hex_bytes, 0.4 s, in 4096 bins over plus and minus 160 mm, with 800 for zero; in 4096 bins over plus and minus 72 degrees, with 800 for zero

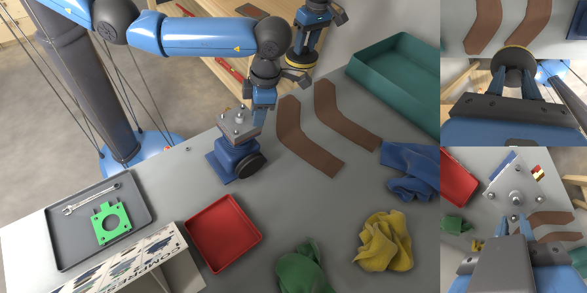R 97 500 441, 0 100 0, -3 0 100, 26. L 267 482 715, 0 100 0, -93 0 -37, 36. Base. Camera 1589, 0 82 57, 100 0 0

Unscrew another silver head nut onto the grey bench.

7FC80187A800800800B8B800800800800800800FFF800800800
